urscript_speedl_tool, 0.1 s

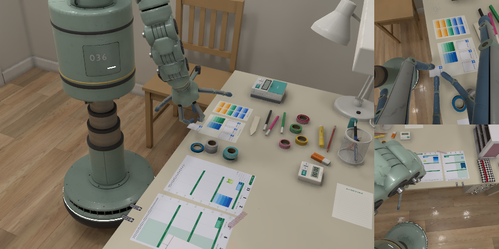R 61 752 1106, 27 86 42, 10 41 -91, 24, tips 0 -18 191, 134 -44 169, 11 15 191, -11 15 191, -134 -44 169. Camera 807, 3 58 81, 100 -4 0

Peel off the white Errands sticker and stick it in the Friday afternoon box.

speedl(in_tool([-0.014, -0.002, -0.003, 0.25, 0.72, 0.82]), a=5)
rq_move(222)
set_thumb([0.000, 0.000, 0.000])
set_index([0.000, 0.000, 0.000])
set_middle([0.000, 0.000, 0.000])
set_ring([0.000, 0.000, 0.000])
set_little([0.013, -0.002, 0.012])
